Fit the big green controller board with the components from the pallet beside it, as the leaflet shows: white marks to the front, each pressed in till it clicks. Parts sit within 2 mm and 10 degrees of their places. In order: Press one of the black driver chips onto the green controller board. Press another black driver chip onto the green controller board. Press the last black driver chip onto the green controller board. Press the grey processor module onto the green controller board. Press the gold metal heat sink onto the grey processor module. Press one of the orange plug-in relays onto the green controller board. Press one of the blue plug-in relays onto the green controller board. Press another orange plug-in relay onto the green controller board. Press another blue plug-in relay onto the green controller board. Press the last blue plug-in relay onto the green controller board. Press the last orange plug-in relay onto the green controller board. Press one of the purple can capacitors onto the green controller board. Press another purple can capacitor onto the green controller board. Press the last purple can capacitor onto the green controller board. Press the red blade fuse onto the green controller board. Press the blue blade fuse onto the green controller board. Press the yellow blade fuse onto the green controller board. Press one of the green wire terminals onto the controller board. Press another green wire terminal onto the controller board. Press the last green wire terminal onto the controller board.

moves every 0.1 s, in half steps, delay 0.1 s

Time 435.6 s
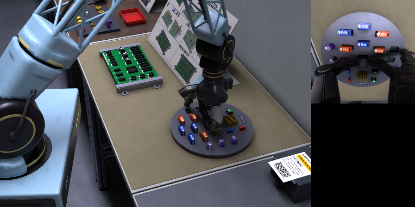C538 R543716510500600500471500596022t500476658i530607670m500522660r470608669e504548465

R500480500i500495503r500492504
R500486500
Ri500498501m500496498r500498501
Ri500499500
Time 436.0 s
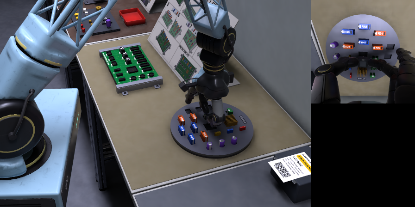C538 R544711510500600500471500596022t500476658i530601674m500522660r470598674e501545463

R500500500i500500499r500501499
Ri500501499r500501499
hold
Ri500511493r500511494
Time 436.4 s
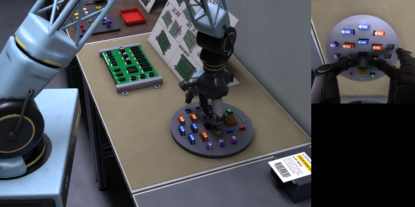C538 R543711510500600500471500596022t500476658i530600674m500522660r470599674e501545463

Ri500512493r500512493
Ri500512493r500512493
Ri500511492r500511492
Ri500511492r500511492
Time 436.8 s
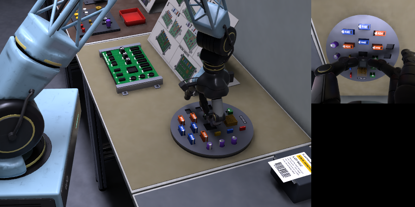C538 R543711510500600500471500596022t500476658i530612667m500522660r470611667e501545463

Ri500510492r500509493
hold
Ri500505496r500504497
hold
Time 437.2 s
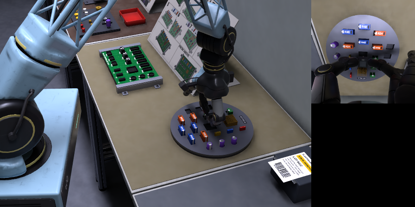C538 R544711510500600500471500596022t500476658i530623658m500522660r470621659e501545463

hold
R486488514
R470480532
R449480557
R436488572498498499500
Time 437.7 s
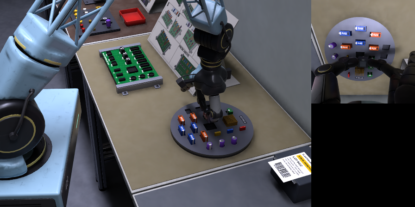C538 R541709513500600501471500596022t500476658i530625656m500522660r470623658e499543464

R429494581
R427496583
R427498583499498502500
R426498584500496500500
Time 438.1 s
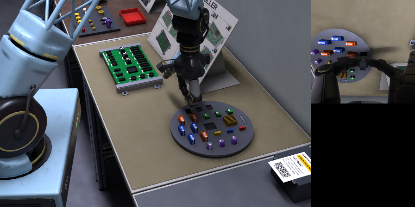C538 R526707530501600500470501595022t500476658i530625656m500522660r470623658e490542474

R426498584
R426498584500498500500
R429498584500498500500
R429502584500496500500
